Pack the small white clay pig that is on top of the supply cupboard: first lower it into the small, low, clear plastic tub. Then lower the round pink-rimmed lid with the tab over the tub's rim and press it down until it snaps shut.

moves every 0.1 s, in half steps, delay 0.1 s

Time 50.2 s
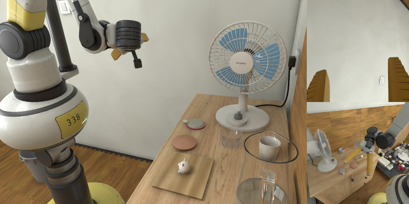C526 R473549478488533594411538476111e434445432

hold
R500504500
R500514500e500514500
R500530500e498530501
R500542500e500542500
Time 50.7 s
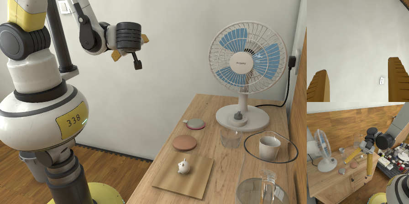C526 R473551478488533594411538476111e434446432

R500550500e509548496
R500552500e509550496
R502550499e506548498
R500546500e502544499
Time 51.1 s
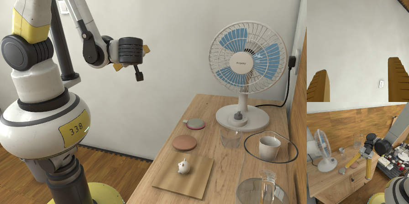C526 R473562478488533594411538476111e435456432

R500540500e498538501
R500536500e496534501
R500530500e493530503
R500532500e493532503
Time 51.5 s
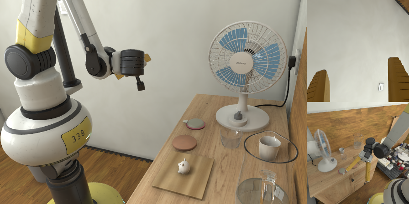C526 R473570478488533594411538476111e437464432

R500534500e494534502
R500536500e496538501
R500538500e493540503
R498536501e489538504
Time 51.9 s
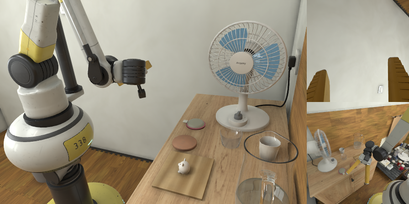C526 R473577478488533594411538476111e436471432

R500526500e486530503
hold
hold
hold
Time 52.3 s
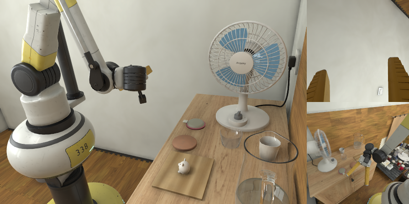C526 R473581478488533594411538476111e433477433

hold
hold
R510510475489510500460
R520518447478522500460
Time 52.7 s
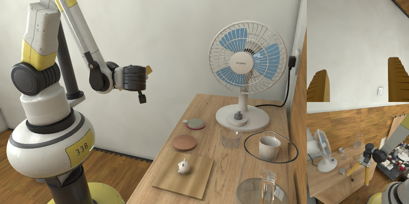C526 R473581478489533594411538476111e434477432

R526522428472530500460
R529526425468532500500
R530526422466532500500
R529526420464534501460
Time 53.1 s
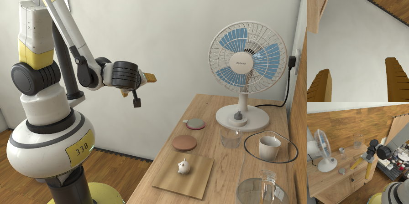C526 R478586463507551586407534488092e424473431

R532526417463534499465
R531526419463534499500
R531526419463534499500
R530526418464534501500
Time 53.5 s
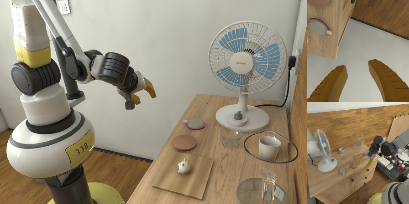C526 R485591446525570567405532502045e414469433

R530524418466534500500
R532524415463536499500
R529524418463534499500
R530524418463534499500
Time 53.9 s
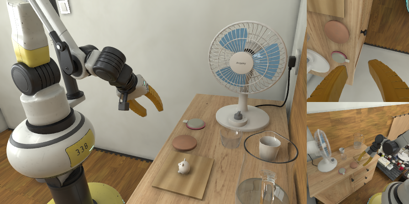C526 R491597429538583541407534516045e408468436

R530524418465534498500
R530524416463536499500
R530524416463536499500
R529522418464534501500
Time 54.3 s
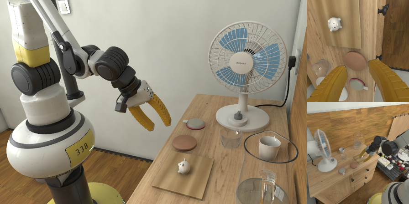C526 R497602412544589511413539529045e409468436

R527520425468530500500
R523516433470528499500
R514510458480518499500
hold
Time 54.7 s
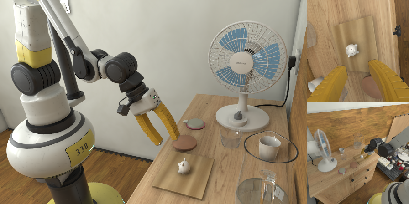C526 R502606398543589483420546537045e416470434

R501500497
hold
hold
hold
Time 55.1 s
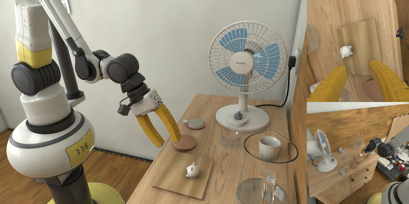C526 R502606397543588481420547538045e418470434

R513504489503502507500
R527508475506504515500
R542512460511504522500
R547514454511506524500
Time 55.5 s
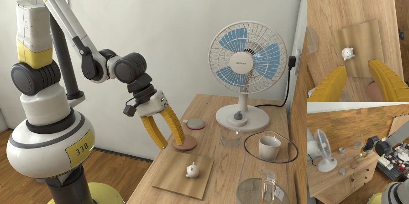C526 R506607393536592483418540540045e420471433

R544514457511506522500
R535510467507504519500
R519504482504502511500
R506502493
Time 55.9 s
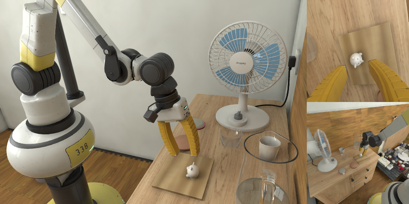C526 R514609385522597489414525545045e430476427

hold
hold
R509514496507498512477
R517528494515498527500
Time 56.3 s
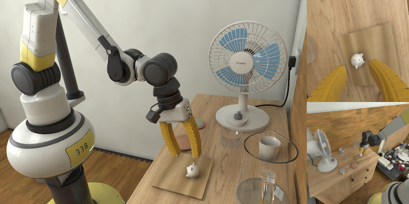C526 R514610385521597489414523545045e431477426

R522540489516498530500
R514542492513500527500
R509538495506500517500
R506532498
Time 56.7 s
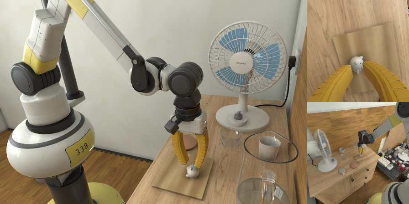C526 R518618383501600499411501546023e443486420

R500518500
hold
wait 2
R500500500500500500477
hold
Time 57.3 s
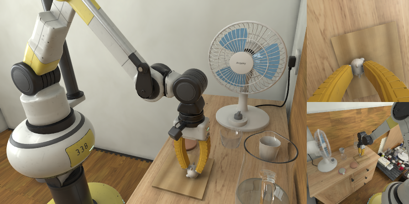C526 R518621383500600500411500546023e446489419

hold
hold
hold
hold
hold
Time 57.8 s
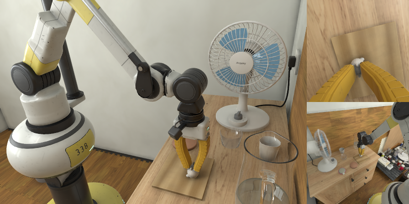C526 R518620383500600500411500546004e446489419

hold
R509490507500490500500
R518472519500478500500
R529464532500464500500
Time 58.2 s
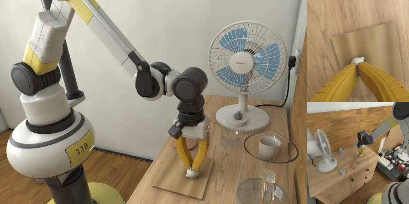C526 R519619384500600500410500544000e446489419

R535466536500454500500
R540470538500450500500
R539472541502450499500
R538472543501450497500
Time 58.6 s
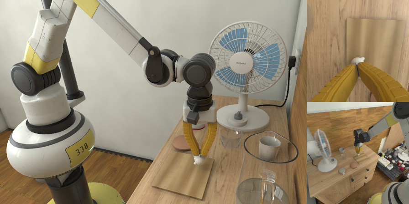C526 R526612391499600499401500515000e446487424

R540472542500450500500
R540474542500450500500
R542478542500450500500
R542484542501450497500
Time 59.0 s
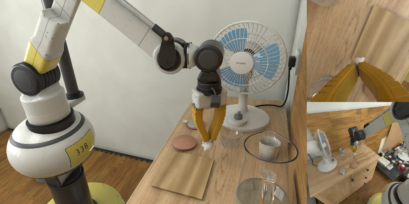C526 R534607400499600499402499479000e447487428

R543490545502450499500
R546496547500450500500
R548500548500450500500
R546500547501450497500
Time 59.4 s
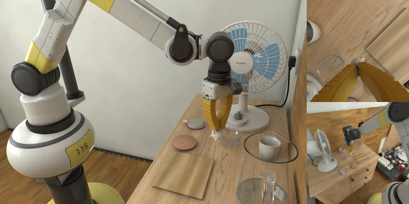C526 R543604409499600500416499445000e451489432

R547502548501450497500
R544502547500452500500
R540502542500456500500
R525502527500472500500
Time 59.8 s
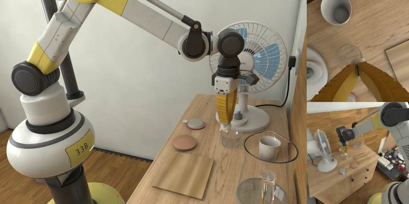C526 R552604419500600500441499419000e456493435

hold
hold
hold
R502520495
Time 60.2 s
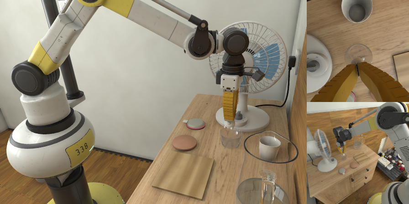C526 R556605422500600499451499413000e458495437

R507542491502500499500
R507556491
R504554494
R501546497
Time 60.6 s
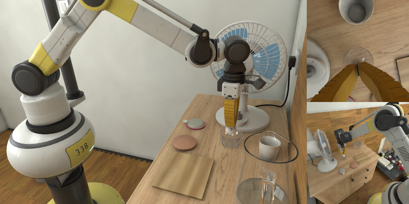C526 R557612421500600500451500413000e461498435

R501536497
R499524498
R500518500
hold
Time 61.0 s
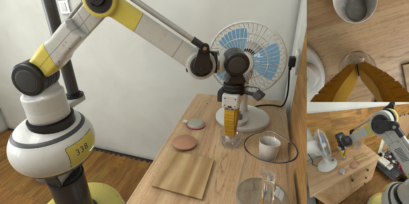C526 R557620420500600500451500413000e464502435

hold
hold
R500500500500500500510
R500500500500500500507
hold
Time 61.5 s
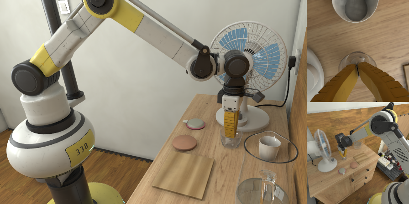C526 R557621420500600500451500413000e465503435

hold
hold
hold
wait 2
R500468500
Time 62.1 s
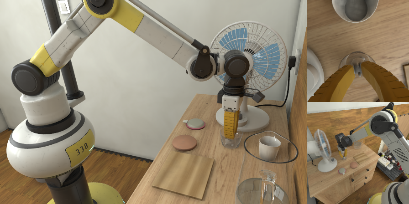C526 R557621420500600500451500413013e465503435

R495438504499500498500
R476430526495500491500
R458448553492498484500
R441472576489496476500
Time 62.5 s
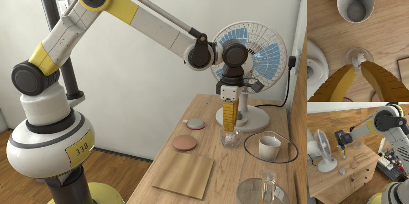C526 R555612422502600499451500413013e459496436

R432496584486496475500
R429506589485496473500
R429508589485496473500
R428508590487496473500
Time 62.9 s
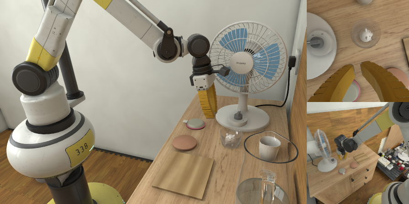C526 R542609439520597490454500411013e445483446

R432508586488496475500
R440508577489496478500
R450506564492496484500
R471502537495498491500
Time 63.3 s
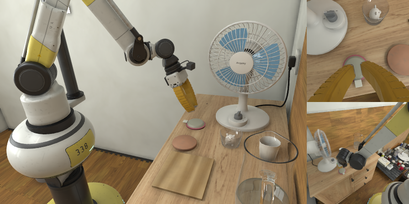C526 R528610457539590482457501410013e435477455

hold
hold
hold
R496524500501498502520
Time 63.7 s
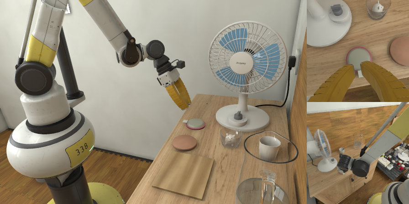C526 R524611462543588480457500410013e434477458

R494548500501498504500
R496560500501498504500
R496560500501498504500
R496550500
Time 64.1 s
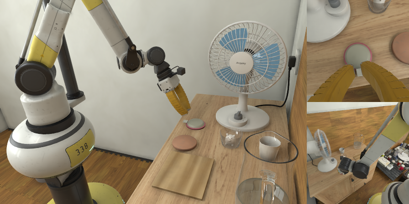C526 R523619462542589481458500409019e440481460

R498536501
R498526501
R498520501
R500512500
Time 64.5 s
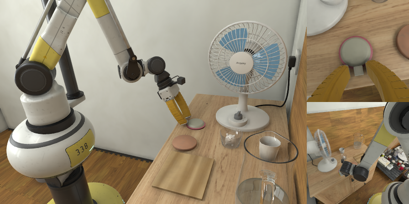C526 R522627462542589481459500409034e448486461

hold
hold
R500500500
R500500500500500500477
hold
